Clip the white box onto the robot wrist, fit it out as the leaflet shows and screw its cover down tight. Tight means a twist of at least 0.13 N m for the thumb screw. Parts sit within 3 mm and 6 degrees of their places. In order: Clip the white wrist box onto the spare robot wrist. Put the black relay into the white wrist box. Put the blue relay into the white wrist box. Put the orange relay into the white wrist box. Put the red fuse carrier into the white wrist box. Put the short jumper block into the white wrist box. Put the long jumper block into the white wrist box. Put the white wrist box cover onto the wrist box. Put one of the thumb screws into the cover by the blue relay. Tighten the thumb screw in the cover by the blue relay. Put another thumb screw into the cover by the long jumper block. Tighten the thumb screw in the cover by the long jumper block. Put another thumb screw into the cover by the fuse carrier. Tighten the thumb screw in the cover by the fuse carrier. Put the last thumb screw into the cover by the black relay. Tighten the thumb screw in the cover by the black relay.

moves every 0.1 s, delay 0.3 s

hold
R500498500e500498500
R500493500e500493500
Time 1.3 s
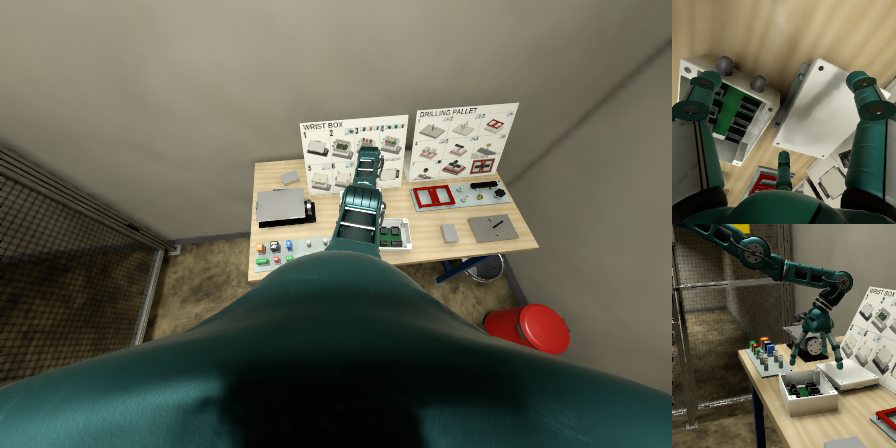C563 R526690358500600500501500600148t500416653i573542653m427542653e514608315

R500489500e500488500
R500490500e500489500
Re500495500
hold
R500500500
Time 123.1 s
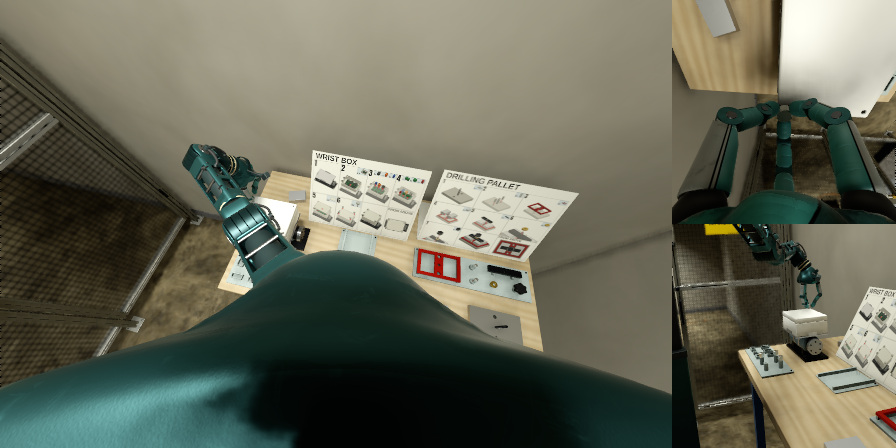C563 R422668365498600501430499429015t500485652i514508651m486508652e455607300

R501500498504560515500
R500500499501559516500
R500499499498559516500t500509496i490494495m513491492
R500499500495558515500
R499499501493558515500t500510496i488493493m515490491
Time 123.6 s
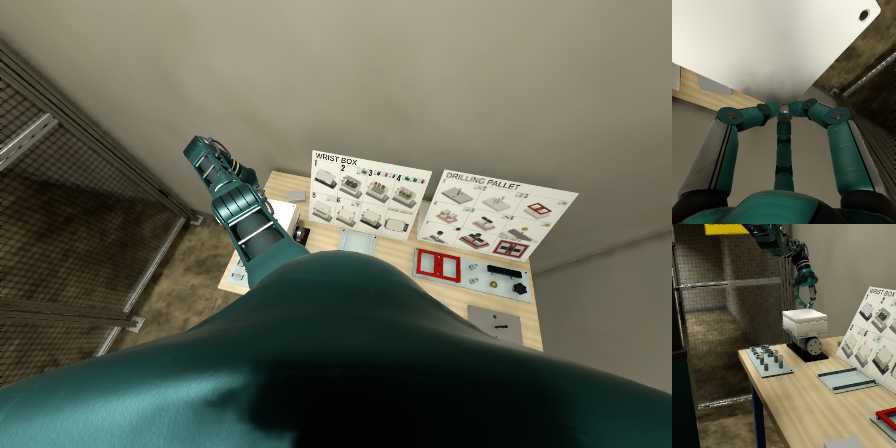C563 R423668364487597519405483525015t500486652i514508651m486508653e453597306

R499500501491558514500t500511495i485492491m517490490
R499500502489558512500
R499500502487559509500
R499500503486559507500i484491490
R499500503485559504500
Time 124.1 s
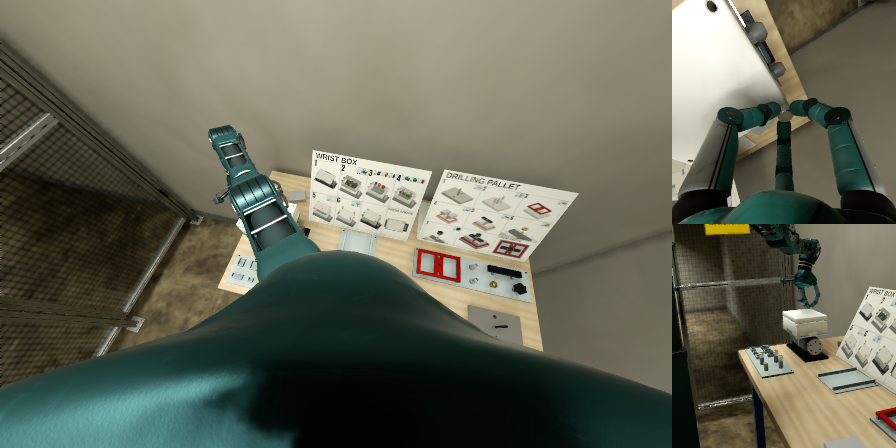C563 R423668364486596523479475595015t500486651i515508652m486508652e460597312

R499500503485560500500
R499500503488557499500
R500500502492554499500
R501500501495553499500i485492491m515491491
R501500501498556500500
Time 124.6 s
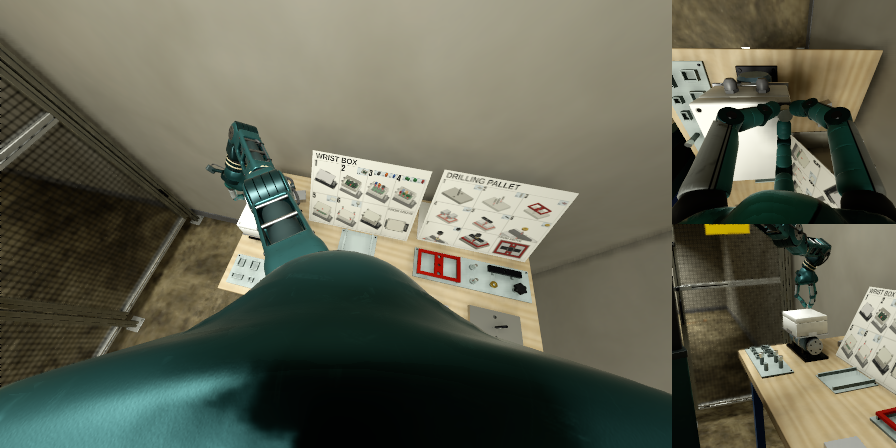C563 R423668364498600506575498566014t500486652i514508652m487508652e466597315

R501500500500559500500
R502500499501560500500
R501500499501551500500
R501500500501529500500
R501500499501510500500
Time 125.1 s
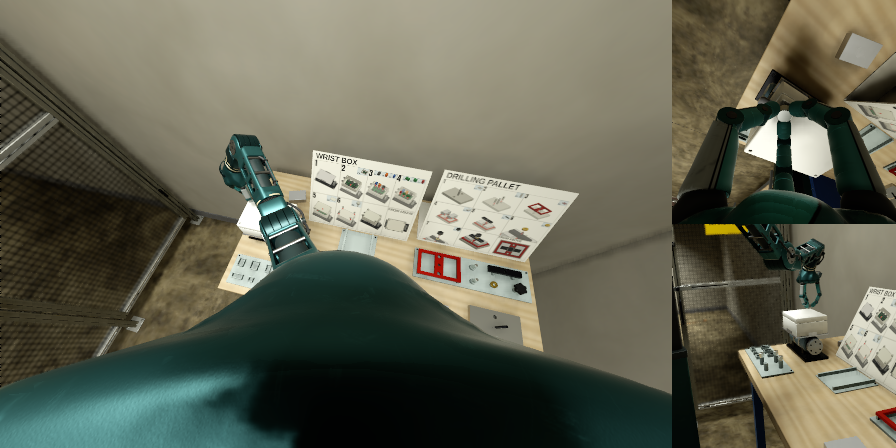C563 R423668364501600499596499474014t500485652i514508651m486508652e471615304

Rt500510495i487493493m514492492
Rt500508496i490495495m512493494
Rt500505498i494497497m507496497
Rt500501500i499499500m501499500
R501500500500499500500t500499500i501500500m499500500
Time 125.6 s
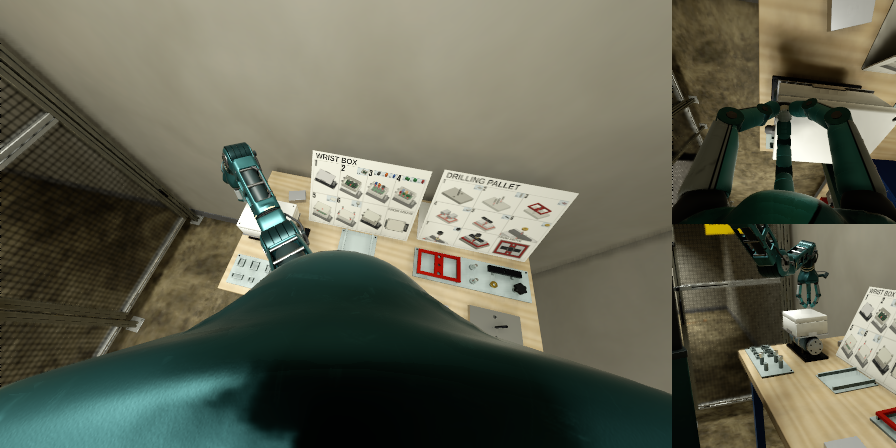C563 R422668364500600500580500441014t500485652i514508651m486508652e470620298

Rt500499500m499501500
R501501500499490500500t500498499i501501499m499501499
R501501499499468499500t500498499i502501499m498501499
R500500500500449500500t500494499i505503500m496502500
R500499501500441501500t500494499i504502501
R500499501501440501500t500496500
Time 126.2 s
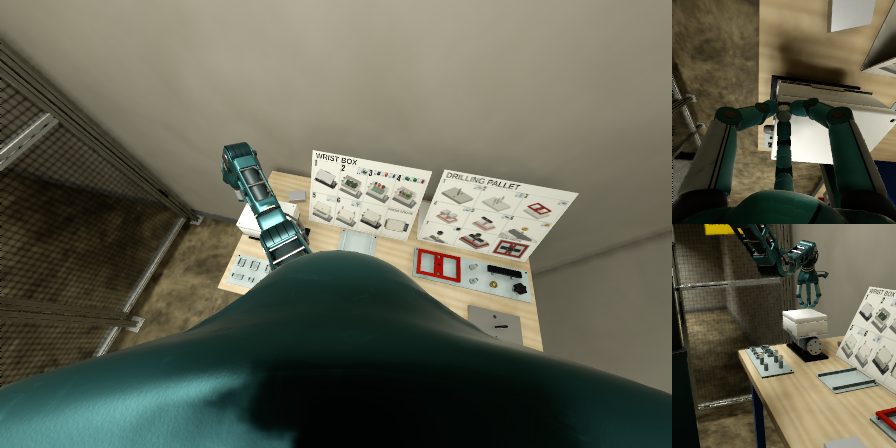C563 R423668364500600500584500445019t500483653i515509651m485509652e470620299

R500499500503440501500i501501501m498501500
R500499499507440502500
R500498498511440503500
R500498498514440502500
R501498498515440499500
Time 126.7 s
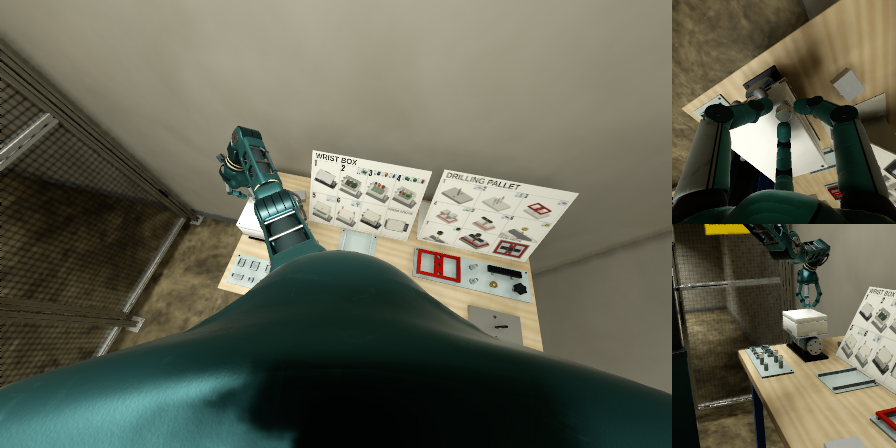C563 R423668364500600502592499540029t500476652i519511652m481511652e468604311

R501499498514441496500
R500499498513442493500
R499498499512442490500
R499499500511442488500
R500499500509442486500
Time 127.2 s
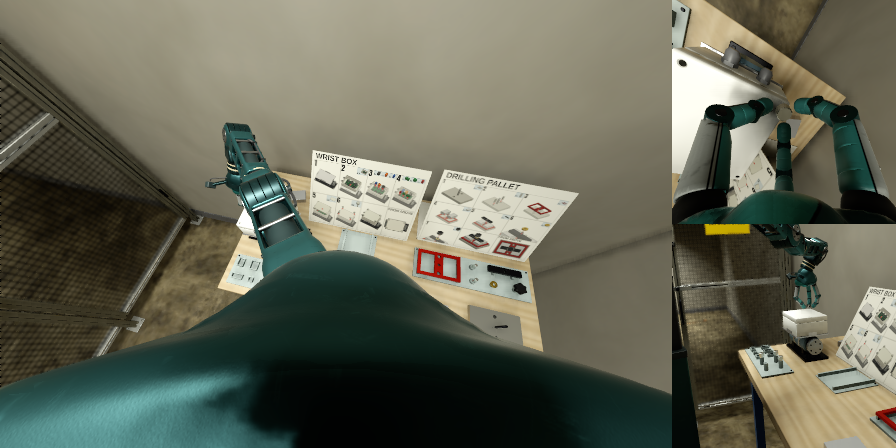C563 R423667364487597520510482598030t500476652i520511652m480511652e464597313

R500500500507442485500
R499501501505442485500
R499501502502441484500
R499501502499441484500
R498501502495441485500
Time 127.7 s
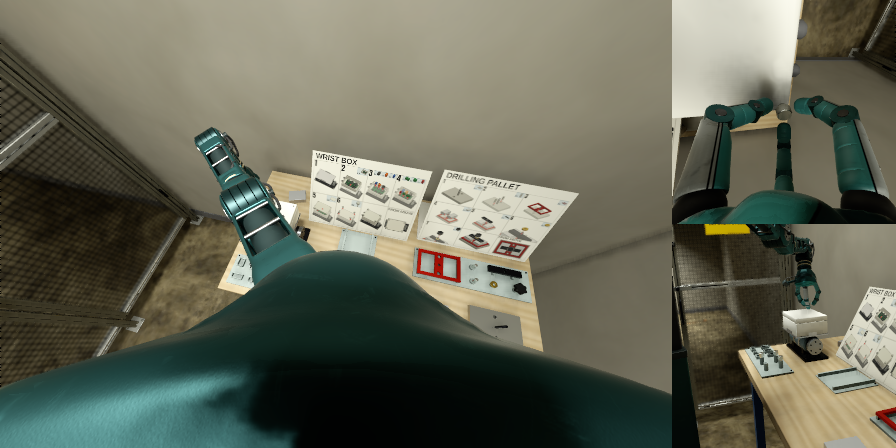C563 R423667364485597521419476553030t500476652i520511652m480511652e456596309

R498501502493441487500
R499500502494444491500
R500501501496446495500
R500501500498444498500
R501500500500442499500
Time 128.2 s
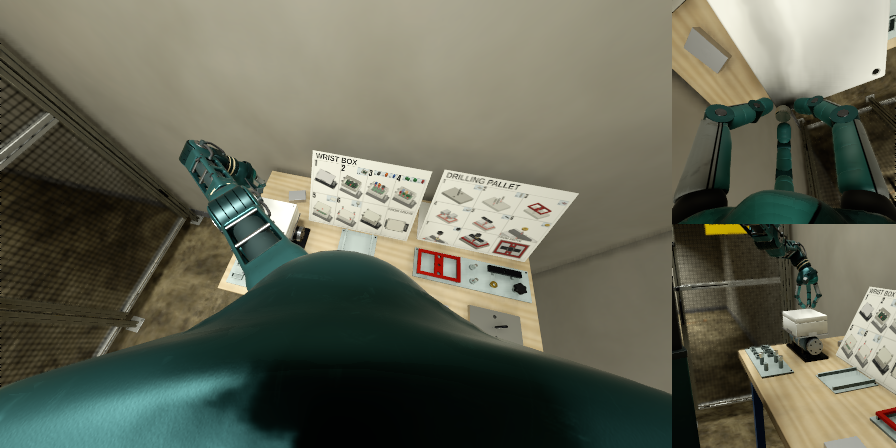C563 R423667364496600504411498455030t500476652i520511652m480511652e452598304

R501500500501440500500
R501500500501444501500
R501500501501464501500
R501500501500486500500
R500500500500497500500
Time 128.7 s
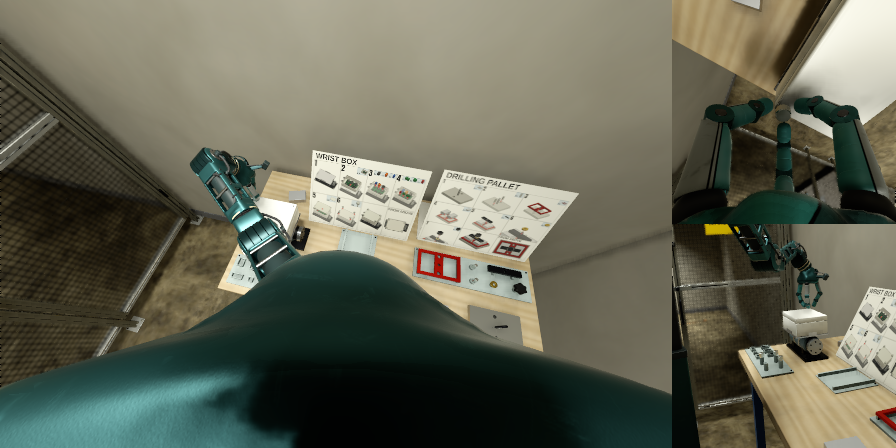C563 R422668364500600499491499400030t500476652i520511652m480511652e462617296

hold
hold
Rt500502500i498499500m501499500
Rt500508500i496498500m503498500
Rt500509500
